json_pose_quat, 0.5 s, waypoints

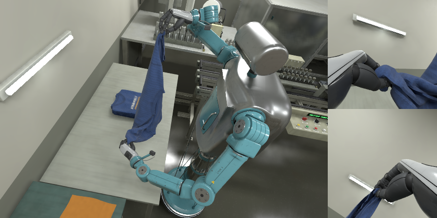R 419 -108 872, 60 32 -74, 77 4 64, 0, tips 12 38 124, 22 48 125, 5 51 124. L 507 150 350, 17 -87 -46, -93 1 -37, 0, tips 16 -39 125, 20 -52 126, 6 -48 126. Base. Camera 342 680 1219, 1 -69 -73, -98 -15 13
{"right": {"position": [0.419, -0.108, 0.872], "rotation": [0.130, 0.604, 0.709, 0.340], "gripper": 0.000, "thumb": [0.012, 0.038, 0.124], "index": [0.022, 0.048, 0.125], "middle": [0.005, 0.051, 0.124]}, "left": {"position": [0.507, 0.150, 0.350], "rotation": [0.236, 0.530, -0.670, 0.463], "gripper": 0.000, "thumb": [0.016, -0.039, 0.125], "index": [0.020, -0.052, 0.126], "middle": [0.006, -0.048, 0.126]}, "base": [0.000, 0.000, 0.000]}

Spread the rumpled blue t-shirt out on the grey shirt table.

{"right": {"position": [0.415, -0.176, 0.793], "rotation": [0.052, 0.613, 0.710, 0.342], "thumb": [0.019, 0.068, 0.110], "index": [0.018, 0.029, 0.115], "middle": [0.005, 0.043, 0.120]}, "left": {"position": [0.532, 0.198, 0.435], "rotation": [0.181, 0.477, -0.724, 0.464], "thumb": [0.019, -0.071, 0.110], "index": [0.019, -0.032, 0.117], "middle": [0.005, -0.037, 0.119]}}
